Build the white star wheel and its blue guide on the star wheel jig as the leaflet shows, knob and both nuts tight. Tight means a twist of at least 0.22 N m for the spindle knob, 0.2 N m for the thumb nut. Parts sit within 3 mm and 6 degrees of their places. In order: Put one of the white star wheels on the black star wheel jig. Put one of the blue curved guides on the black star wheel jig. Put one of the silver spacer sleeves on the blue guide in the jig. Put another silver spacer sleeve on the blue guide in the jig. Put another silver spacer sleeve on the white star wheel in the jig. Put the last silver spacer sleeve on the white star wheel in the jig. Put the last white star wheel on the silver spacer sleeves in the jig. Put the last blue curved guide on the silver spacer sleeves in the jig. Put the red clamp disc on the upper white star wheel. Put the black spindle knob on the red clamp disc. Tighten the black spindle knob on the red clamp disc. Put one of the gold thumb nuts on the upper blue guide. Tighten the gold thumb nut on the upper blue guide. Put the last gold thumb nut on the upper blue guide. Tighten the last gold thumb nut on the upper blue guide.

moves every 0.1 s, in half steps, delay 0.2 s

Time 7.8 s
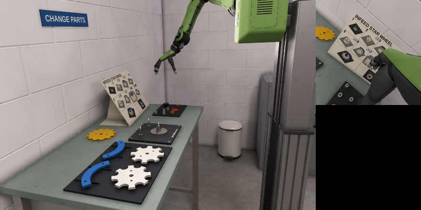C517 R511564618500600500401500515096t515488623i521606624m504606625r487607622e569454629

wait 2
Ri501500500r500489501
Ri502500500m501500500r500458494
Ri502500500m502500500r502437467
Rr503450448
Rr502479458
Rr501497480
Rr500499493
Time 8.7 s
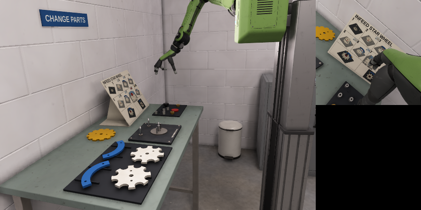C517 R511564618500600500401500515096t515488623i523605624m506606625r489543590e569454629

Rt500501501i499501500m499503500r500500495
Rt501507501i499511495m498511497
Ri500508496m498511497
Rm499509498
Ri501507497m500505500
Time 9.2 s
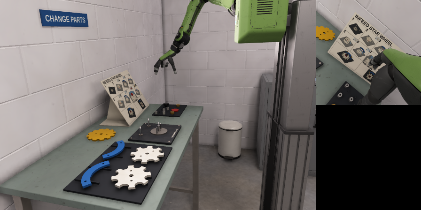C517 R511564618500600500401500515096t516492624i522610622m504613624r490540567e569453629

Ri501507497
hold
Ri500506497
Ri500507496
Ri500507496
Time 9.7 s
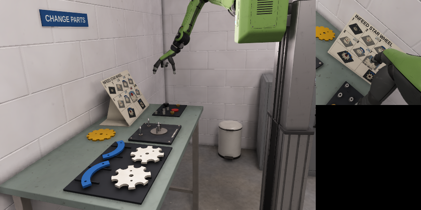C517 R511564618500600500401500515096t516495624i523617619m504620623r490540566e569453629

Ri501506496
Ri501506496
Ri501506496
Ri500506496
Ri500504497
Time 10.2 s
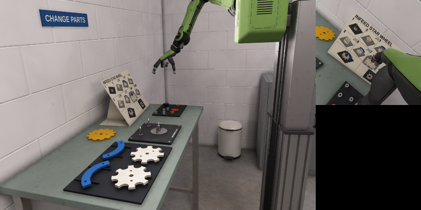C517 R511564618500600500401500515096t516495624i524625614m504620623r490540566e569453629

R498498503501502503500
R496494511
R493490519500504507500
R493486528501508510500
R493484535502512513500
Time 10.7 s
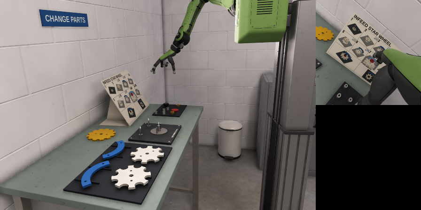C517 R510563620499600500401499516096t516495624i524632609m504620623r490540566e572454631

R492480542502512513500
R492478549503514515500
R493476556502516517500
R496476562501520519500
R500476567502522520500
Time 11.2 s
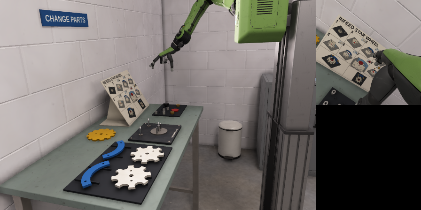C517 R508559629488599502404488525096t516495624i524632609m504620623r490540566e580456635

R507478569502524520500
R510482571501526522500
R514488571500528521500
R517494570498528520500
R521500568498530520500
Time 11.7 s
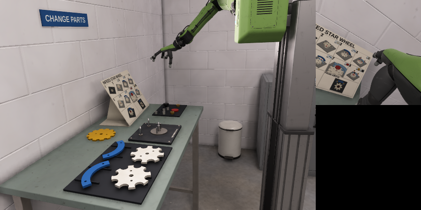C517 R508553649470595508416470546096t516495624i524632609m504620623r490540566e601470641

R526510563496530519500
R528520555494532518500
R527530546493532517500
R526540536489530515500
R521552524489528512500
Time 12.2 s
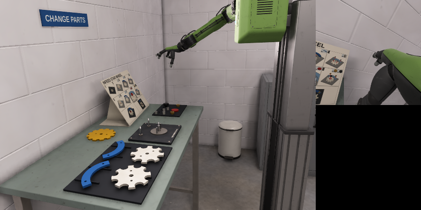C517 R514555666458590514438460568096t516495624i524632609m504620623r490540566e616492640

R515558518489528507500
R507562511492524502500
R501564510500518493500
R493566508506512482500
R484564500508506474500
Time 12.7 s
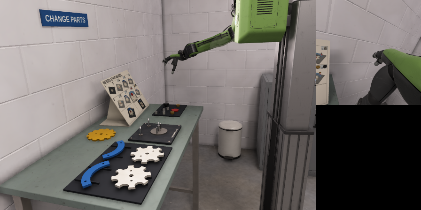C517 R518568671455588516458463583096t516495624i524632609m504620623r490540566e620514632

R477560491508498470500
R473558479505494468500
R468556468502490469500
R461550456499486469500
R456546449498482471500
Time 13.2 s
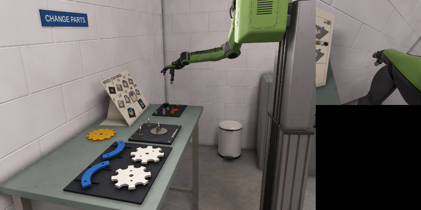C517 R514587669479595521451471582096t516495624i524632609m504620623r490540566e605540616

R452540442497480473500
R453534438495480476500
R451528437496478479500
R453522438497478482500
R455516442496478484500
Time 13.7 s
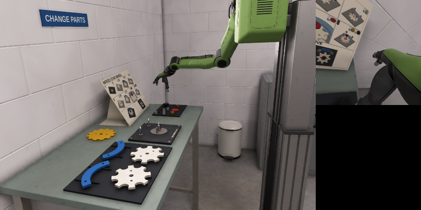C517 R503598654499599517433487573096t516495624i524632609m504620623r490540566e588548604

R460512445496480486500
R464508451497482489500
R470504460498486492500
R477504468497488494500
R484502477499492495500
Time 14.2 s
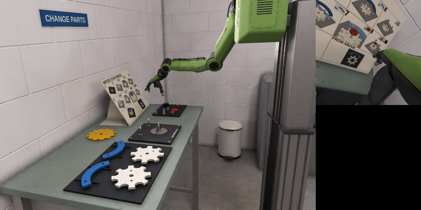C517 R493602641509598515420498560096t516495624i524632609m504620623r490540566e577549596

R492500486499496497500
hold
hold
hold
B499500501
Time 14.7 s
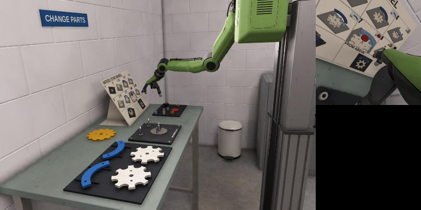C517 R490602636511598514417501556096t516495624i524632609m504620623r490540566e575549594

B496500510
R500500500 B490500525
R499500497 B484499543
B478499556
R500496496 B474498565
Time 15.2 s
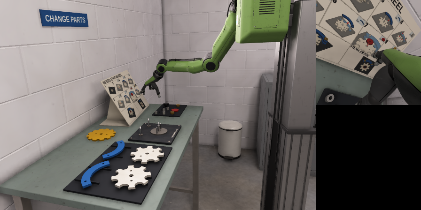C517 R487602631511598515414502552096t516495624i524632609m504620623r490540566e574549593

B472498569
R500498500500498500500 B473498570
R500500500 B475498565
R498502499500500500500 B478499557
B482499543
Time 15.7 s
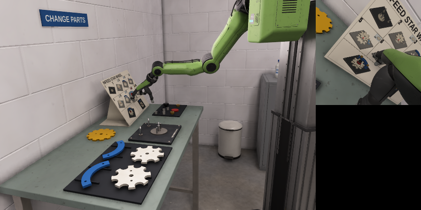C517 R475602595507598517404501529096t516495624i524632609m504620623r490540566e569549580

R501500503 B489500527
B495500512
R500502504 B500500508
B501500516
R497502498 B500500529
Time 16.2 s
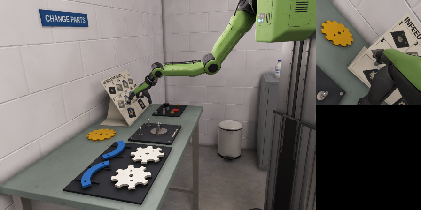C517 R473602578505598518402501518096t516495624i524632609m504620623r490540566e568549573

R499500495 B500500541
B500500551
B500500560
R498500499 B500500568
B501500574
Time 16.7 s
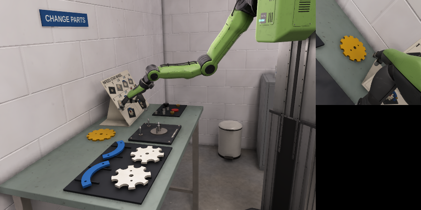C517 R465602551502598518400501503096t516495624i524632609m504620623r490540566e559549561

R499498497 B501500578
B500500580
B500500582
B500500581
B500500578
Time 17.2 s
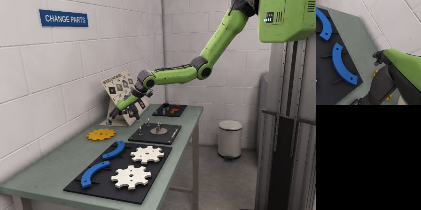C517 R460602506497598518403502477096t516495624i524632609m504620623r490540566e550549542

B500500574
B500500568
B500500560
B500500551
B501500541
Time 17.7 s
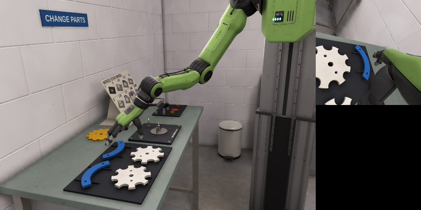C517 R468602459493598517412502452096t516495624i524632609m504620623r490540566e546549517

R501500503 B501500530
B500500519
R499502502
hold
hold
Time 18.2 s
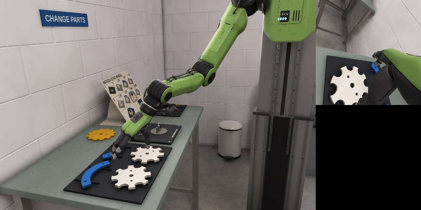C517 R476602440491598516419502442096t516495624i524632609m504620623r490540566e546549504

R500498500
hold
R500500500
hold
hold
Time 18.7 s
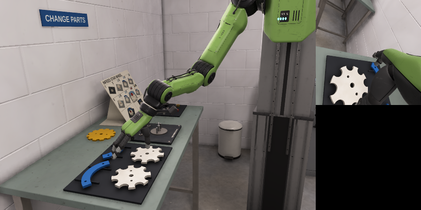C517 R476602440491598516418501442096t516495624i524632609m504620623r490540566e546549504

hold
hold
R485516494
R473536491498500499500
R483562497498498499500
R500580504497496498500
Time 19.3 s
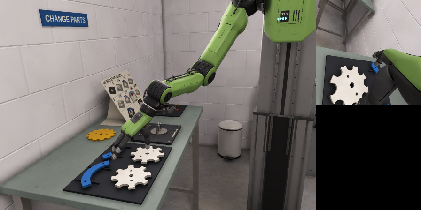C517 R474604440491598516418501442096t516495624i524632609m504620623r490540566e544547501

R504580505498496496500
R502570501
R501554498498496499500
R503540499
R502522501
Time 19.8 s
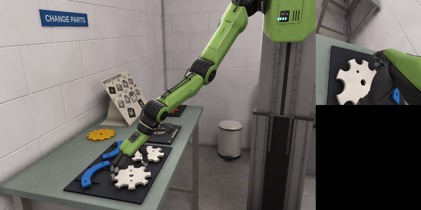C517 R473623440493599514420503440096t516495624i524632609m504620623r490540566e544544493

R502508501500500500500
R500500500
hold
hold
Rt502513501m500492502
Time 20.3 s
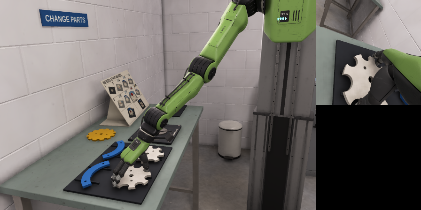C517 R473627440493599513421502439096t516495624i524632609m504620623r490540566e543543491

Rm500486504
Rt502511500m500487503
Rt502510499i500501499m500486502
Rt502511500m500484503
Rt502511501m500484503
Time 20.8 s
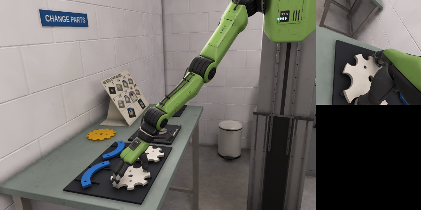C517 R473627440493599513421502439096t518502625i524632609m504614625r490540566e543543491

Rt501511502i501505496
Rt499517501i501504497
Rt498521501i500501499
hold
hold
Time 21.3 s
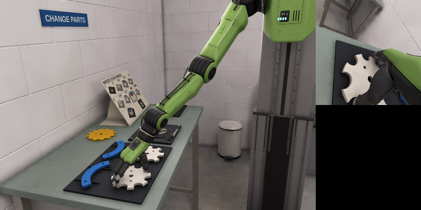C517 R473627440493599513421502439096t521502625i525634607m503611626r490540566e543543491

hold
R500482500
R500462500501502503500
R497440501501504503500
R500432500501504503500
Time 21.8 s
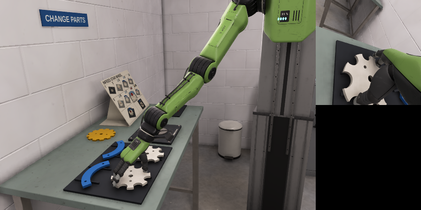C517 R473625439493599514420503439096t521504626i524633608m503613625r490540566e544545494

R500434500501504503500
R504446500
R503468499502502501500
hold
R500498500
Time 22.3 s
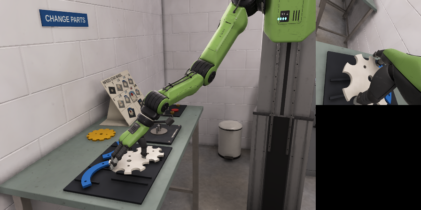C517 R473610440491599514419501442096t521504626i524633608m502613625r490540566e545548501

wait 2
B500500499
B497500493
B491500481
R501498503 B484500466
B479501452
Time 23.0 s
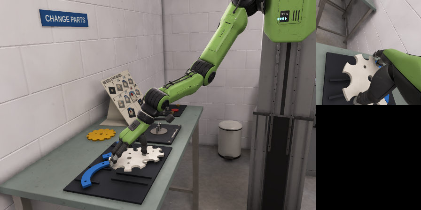C517 R473609441491598515418502443096t521504626i524633608m502613625r490540566e545548502

R502496508 B474501440
R501498505 B470502432
R502498501 B467502427
B466503423
B465503423
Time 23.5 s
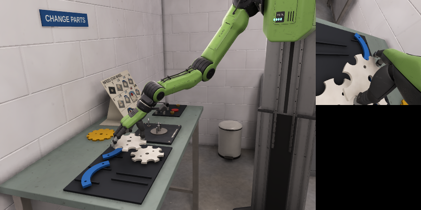C517 R469609481494598516409502458096t521504626i524633608m502613625r490540566e551548528

R502498501500502500500 B466502425
B469502433
B472502439
B476501448
B482501461
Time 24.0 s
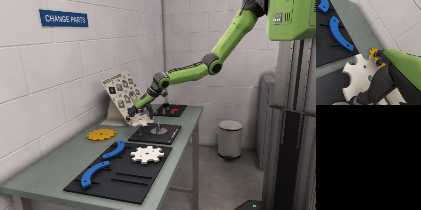C517 R478609542499599517401502485096t521504626i524633608m502613625r490540566e570548565

R498498496 B489501474
B495500488
R495500493500498500500
hold
hold
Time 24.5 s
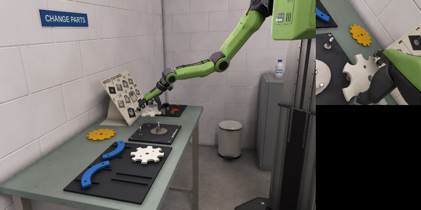C517 R488609569501599517400502498096t521504626i524633608m502613625r490540566e581548580

hold
hold
R502498501500500500500
hold
hold
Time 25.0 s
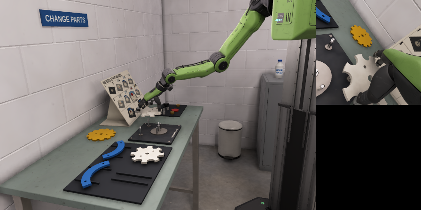C517 R488609568501599517400501497096t521504626i524633608m502613625r490540566e581548579

R512498472500494500500
R523498444498486499500
R534500421497480498500
R540502412497478498500
R542512411497478498500
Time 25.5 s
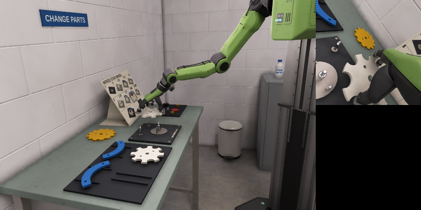C517 R490609563501599516400502492096t521504626i524633608m502613625r490540566e583549578

R539522425497480498500
R524534451497486498500
R511542477
R504530493498498499500
hold
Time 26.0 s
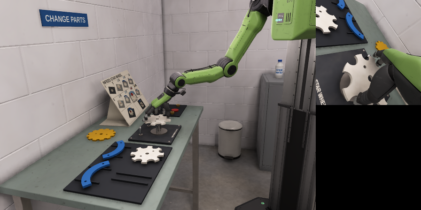C517 R499613543500599514403503475096t521504626i524633608m502613625r490540566e589554570

hold
hold
hold
hold
R499502497
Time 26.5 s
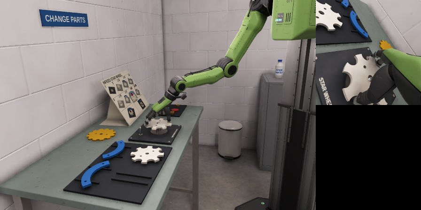C517 R499617543500599513404503474096t521504626i524633608m502613625r490540566e589554569

hold
R501502498
R501504498
R502506501
R500506500
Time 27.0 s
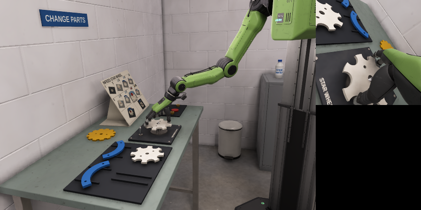C517 R499618542500599513404503474096t521504626i524633608m502613625r490540566e589554569

R500508500
R500500500
R500498500500500500500i500499501
R500500500
hold
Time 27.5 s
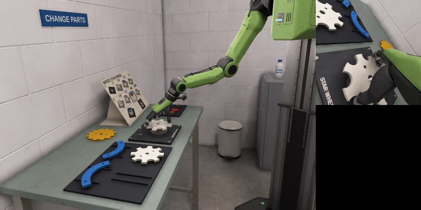C517 R499619542500599513404503474096t521504626i524633608m502613625r490540566e589554569

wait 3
R501498498
hold
hold
R502502501
R502506501
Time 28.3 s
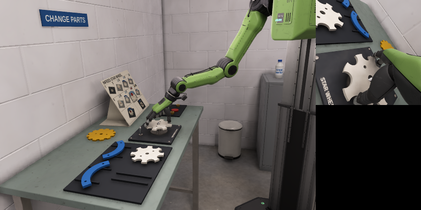C517 R499618542500599513404503474096t521504626i524632609m502614625r490540566e589554569

R502508501
R500500500
hold
R500500500
hold
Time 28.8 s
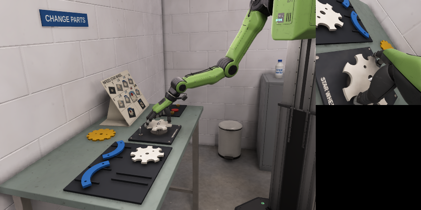C517 R499618542500599513404503474096t521505626i524632609m502614625r490540566e589554569

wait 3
R502498501
R502498504
hold
R501502503
R500504500
